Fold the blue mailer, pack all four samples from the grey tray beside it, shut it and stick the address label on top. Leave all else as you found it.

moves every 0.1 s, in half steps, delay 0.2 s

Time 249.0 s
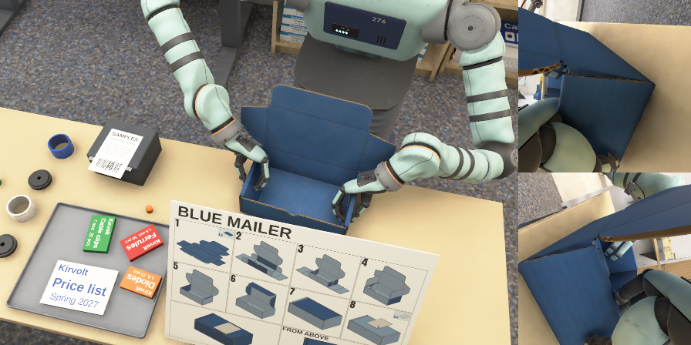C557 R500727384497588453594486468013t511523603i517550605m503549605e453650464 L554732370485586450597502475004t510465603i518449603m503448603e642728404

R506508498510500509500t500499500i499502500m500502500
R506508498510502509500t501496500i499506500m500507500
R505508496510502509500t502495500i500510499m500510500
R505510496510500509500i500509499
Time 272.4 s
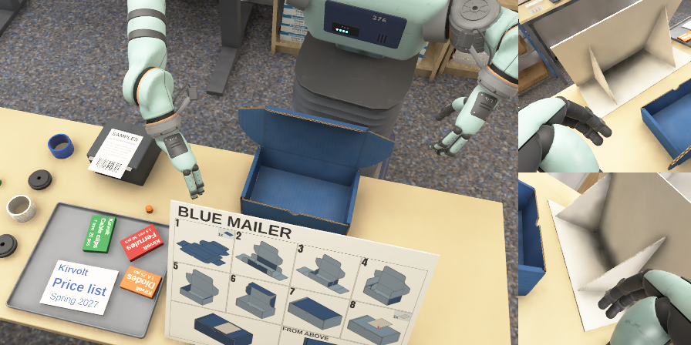C557 R470707375508600497540494409046t512510604i517569605m503568605e457641466 L584671379470591530525478594047t513491604i517431606m503431605e670663403

R443496483505534496500
R442500481506534498500
R439502480506534498500
R439502478505534496500
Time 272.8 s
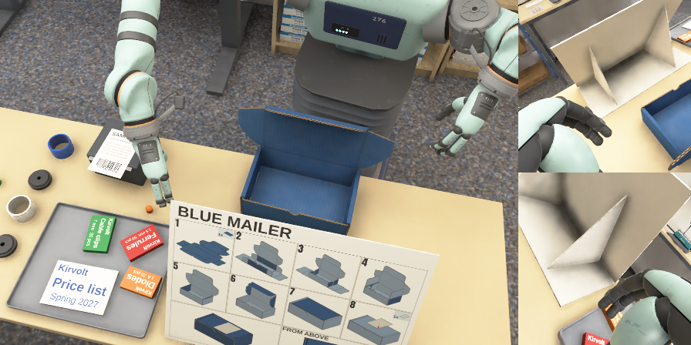C557 R459707371511599499515497401046t512510604i517569605m503568605e458642463 L584671379470591530525478594047t513491604i517431606m503431605e669663402

R436502477505534496500
R440500477503532497500e510538461
R464498487502520499500
hold
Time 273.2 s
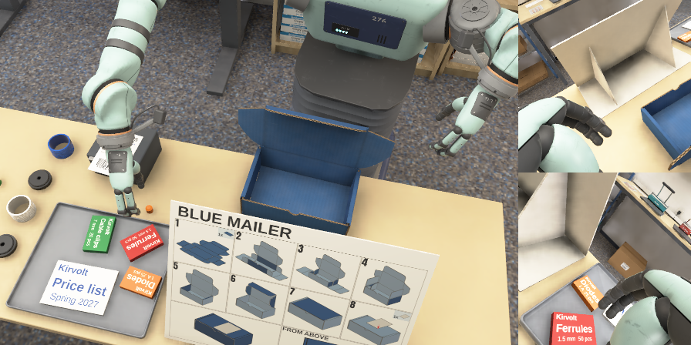C557 R446707366515599500489502401046t512510604i517569605m503569605e461646456 L584671379470591530525478594047t513491604i517431606m503431605e669663402

hold
hold
hold
hold
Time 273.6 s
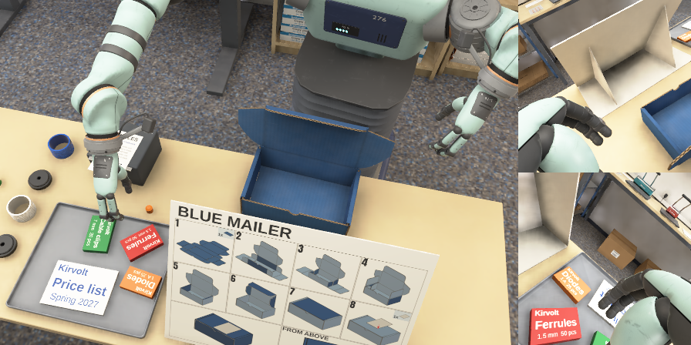C557 R441707364515599500480503402046t512510604i517569605m503569605e461648454 L584671379470591530525478594047t513491604i517431606m503431605e670663403

R501496506
R499494507
hold
hold
hold
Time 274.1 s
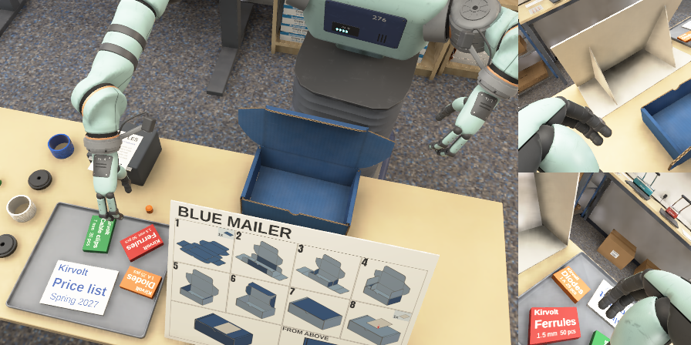C557 R441707364515599500480502402046t512510604i517569605m503569605e461648454 L584671379470591530525478594047t513491604i517431606m503431605e670663403

B503499500
B511497500
R501500502 B523495501
B535492501
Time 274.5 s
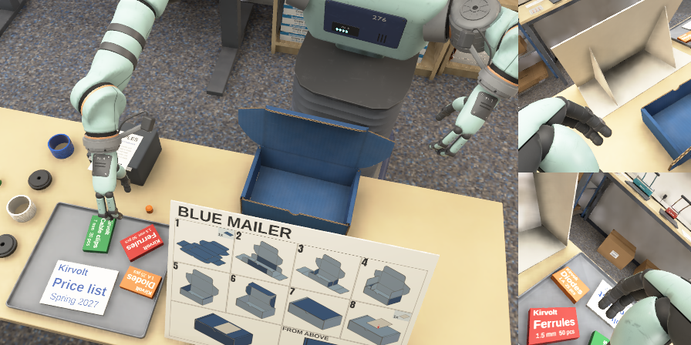C557 R440707364515599499480502402046t512510604i517569605m503569605e461648454 L584671379469591529525478594047t513491604i517431606m503431605e669663402

B544489501
B550488501
B551488501
B548488501
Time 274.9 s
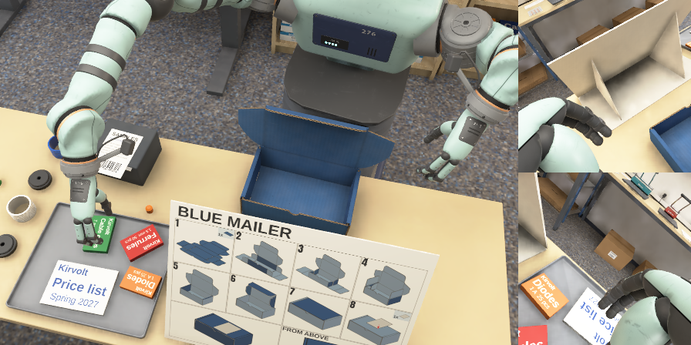C557 R432708349515599500481503402046t512510604i517569605m503569605e453649441 L575672364470590530525477594047t513491604i517431606m503431605e661663390

B542489501
B533492501
B521495500
hold
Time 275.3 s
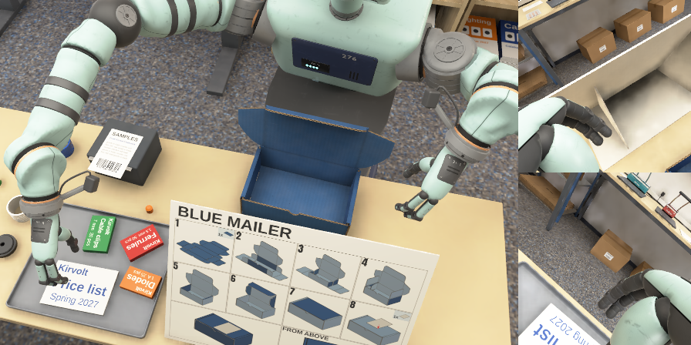C557 R420708331515599500481503402046t512510604i517569605m503569605e441648424 L563671347470591530525477594047t513491604i517431606m503431605e650663373

hold
hold
hold
hold
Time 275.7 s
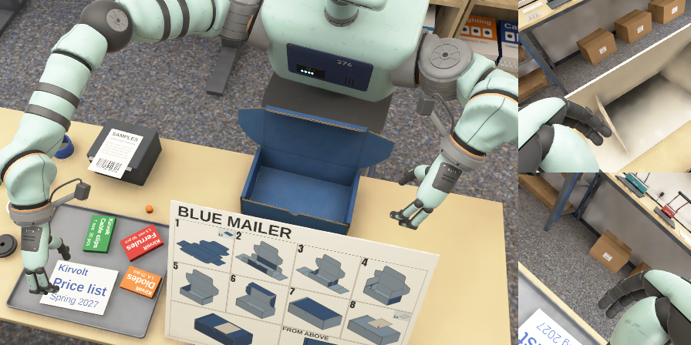C557 R419706329515599499481502402046t512510604i517569605m503569605e438647419 L562671345469591529525478594047t513491604i517431606m503431605e648663369

hold
hold
hold
R502494506
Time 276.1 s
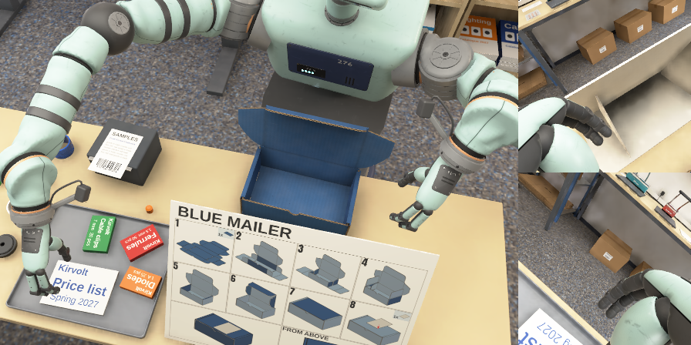C557 R419708328515599500481503402046t512510604i517569605m503569605e438648419 L562672344470590530525477594047t513491604i517431606m503431605e647663368

hold
Rt500499500
Rt500494501i500508500m500504500
Rt500480499i500522496m500516498
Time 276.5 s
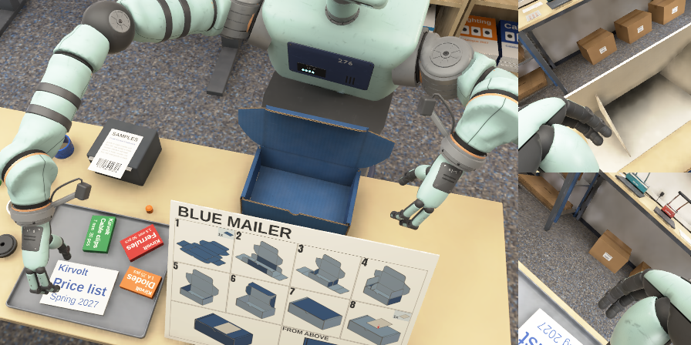C557 R419707329515599500481503402046t512510604i517569605m503569605e438648419 L562671344469591529525478594047t513491604i517431606m503431605e647663368

Rt500468491i500533489m500527494
Rt500468485i500529487m500533488
Rt500478486i500520488m500523490
Rm500516491
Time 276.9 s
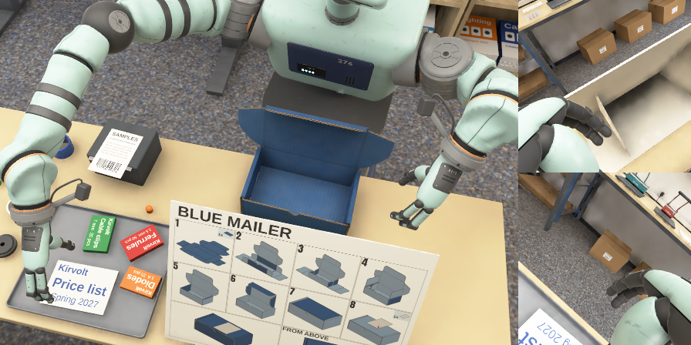C557 R419707329515599500481503402080t512485601i517596599m503590602e438648419 L562671344469591529525478594047t513491604i517431606m503431605e647663368

Rt500496496
hold
R502502504t500503503i500497503m500496504
R502522506500500504500t500509507i500491507m500489508
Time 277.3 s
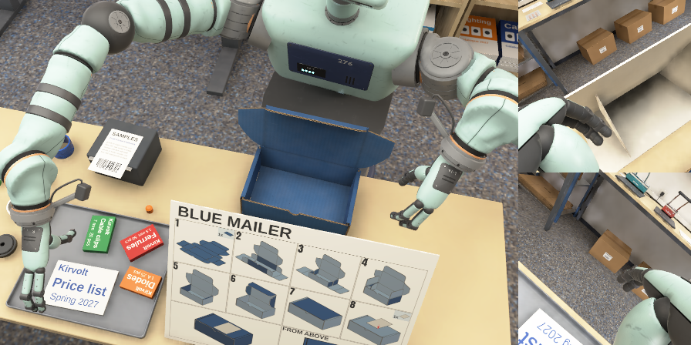C557 R419707329515599500481503402080t512469590i517610589m503610591e438648419 L562671344469591530525478594047t513491604i517431606m503431605e647663368

R503542507501500508500t500511508i500488509m500487509
R505548507501500508500t500509506i500489508m500494504
R505548507501500508500i500495504m500495503
R506548508502500510500t500504502i500497502
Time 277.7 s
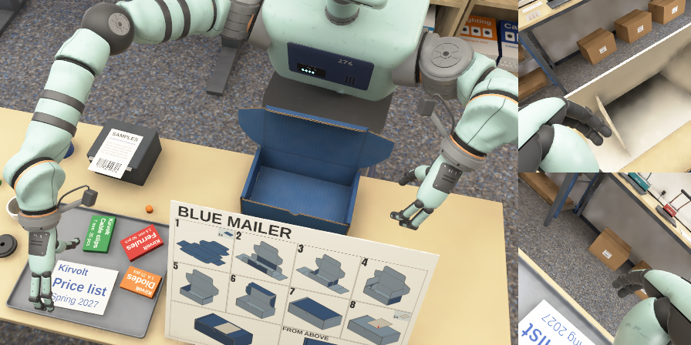C557 R419714329511599500481502402080t513478596i517601597m503600599e438649419 L562671344469591529525478594047t513491604i517431606m503431605e647663368

R506548510502500510500i500493503m500495502
R506548508501500508500t500495497i500499500m500499500
R505544507501500508500t500499500
R502526506t500508503i500495502m500497501
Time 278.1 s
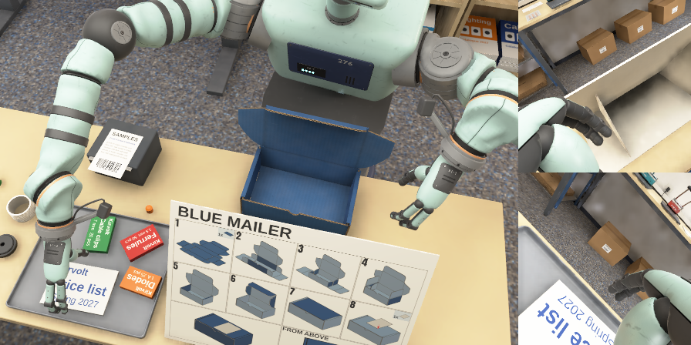C557 R420726330504600502481503402080t513483599i517594601m503595602e439651417 L562671344469591529525478594047t513491604i517431606m503431605e647663368

R502506504t501522506i500485504m500492502
Rt500501500i500501500m500501500
Rt500493497i500508497
Rt500489497
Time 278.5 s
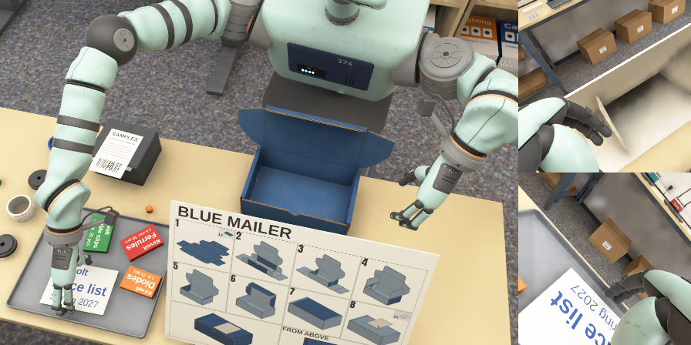C557 R420731331502600502481502402080t513493603i517586604m503591603e440652415 L562671344469591530525478594047t513491604i517431606m503431605e647663368

Rm500502499
R502500506t500495498i500503498m500504498
R503504507
R503506507t500498499
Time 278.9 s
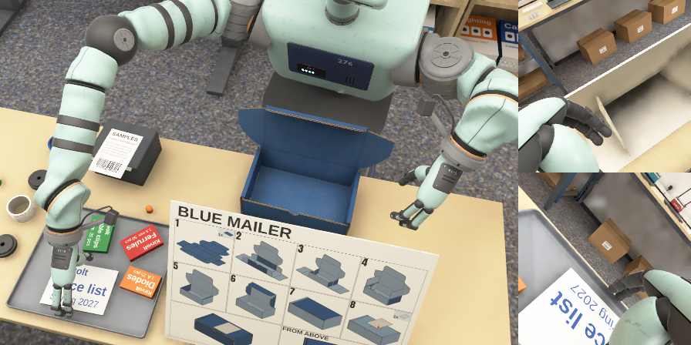C557 R420731331502600502481502402080t513483600i517596600m503596601e439652415 L562671344469591529525478594047t513491604i517431606m503431605e647663368

R503510507
R502510506
R502510504
R502506504
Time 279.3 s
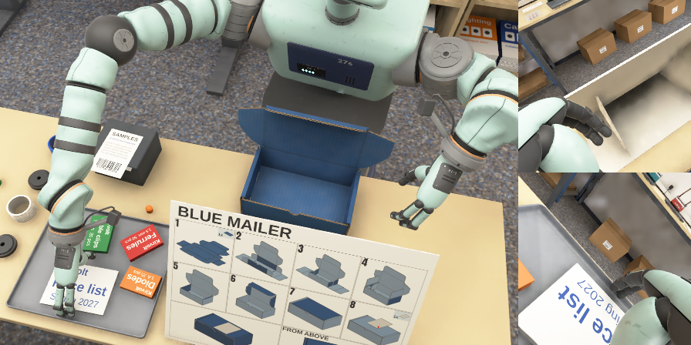C557 R420733332502600502481502402080t513480599i517598599m503599600e439653415 L562671344469591529525478594047t513491604i517431606m503431605e647663368

hold
hold
hold
Rt500505502i500498502m500497502
Rt500506503i500496503m500495503
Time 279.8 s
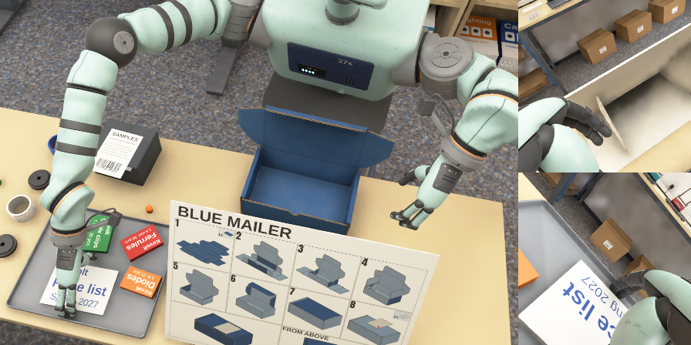C557 R420735332502600502481502402080t513480599i517598599m503600600e439654415 L562671344469591529525478594047t513491604i517431606m503431605e647663368

Ri500495503m500495503
R499498503i500493504m500494503
Ri500494503m500493503
R501500502t500502501i500494503m500493503
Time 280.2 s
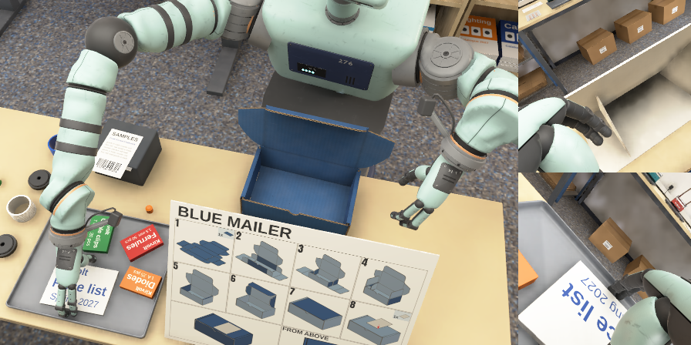C557 R420734332501600502481502402080t513485601i517594602m503598601e439653415 L562671344469591529525478594047t513491604i517431606m503431605e647663368

Rt500504502i500494502m500493503
Ri500499501m500493503
Rt500501500m500493502
Rm500492502
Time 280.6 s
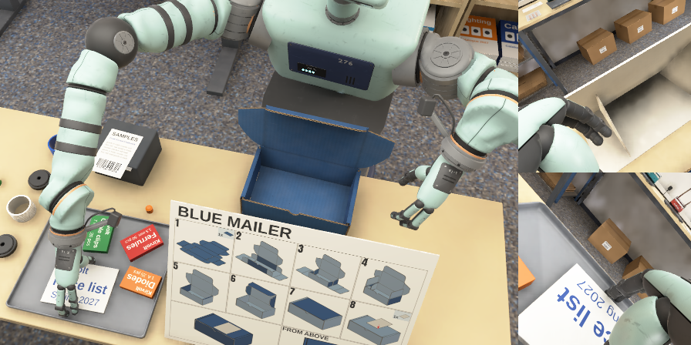C557 R420734331501600501481501402080t513487602i517588604m503595603e439654415 L562671344469591529525478594047t513491604i517431606m503431605e647663368

hold
Ri500501500
R500502506
R502498506
R502494504t500499500
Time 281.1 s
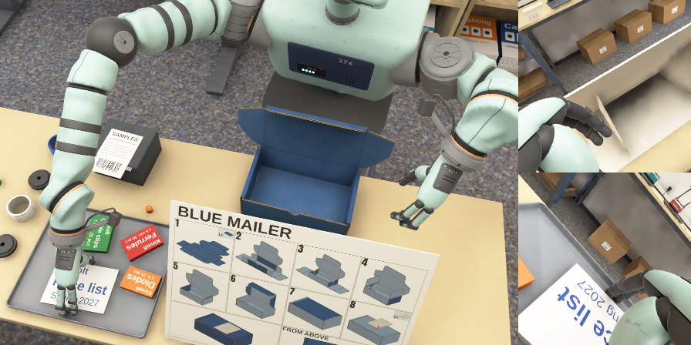C557 R420734331501600501481501402080t513487602i517590604m503594604e439654415 L562671344469591530525478594047t513491604i517431606m503431605e647663368

R502488504m500494501
R502484504m500495500
R502480506m500495500
R502476506499500498500m500495500
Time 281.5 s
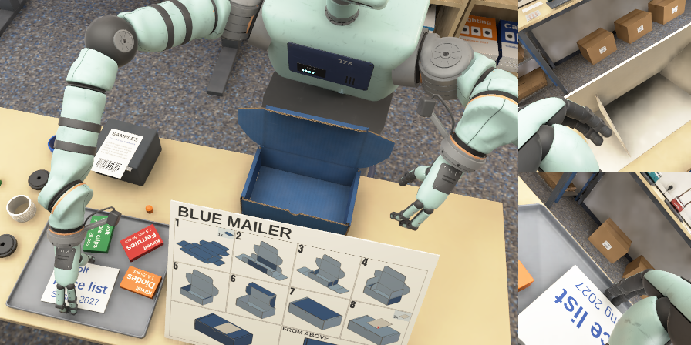C557 R420733332501600502481502402080t513486602i517590604m503588605e439653415 L562671344469591530525478594047t513491604i517431606m503431605e647663368

R502472506498500496500m500495500
R503466507500500496500m500495500
R504462509500500496500m500495500
R503458507498500496500m500495500
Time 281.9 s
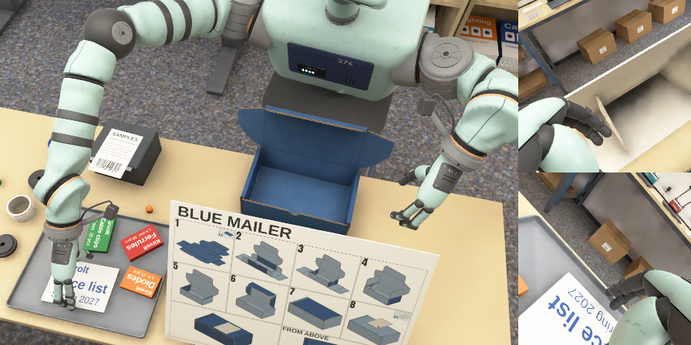C557 R420729332503600501481502402080t513486602i517590604m503582605e439650417 L562671344469591529525478594047t513491604i517431606m503431605e647663368

R500458506498500496500m500495500
R500472506m500495500
Rm500495500
Rm500495500
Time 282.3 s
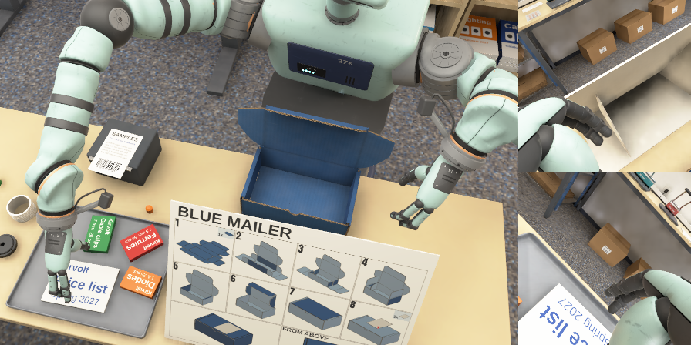C557 R421720333506600501481502402080t513486602i517590604m503575605e438646420 L562671344469591529525478594047t513491604i517431606m503431605e647663368

Rm500495500
Rm500495500
Rm500495500
Rm500495500
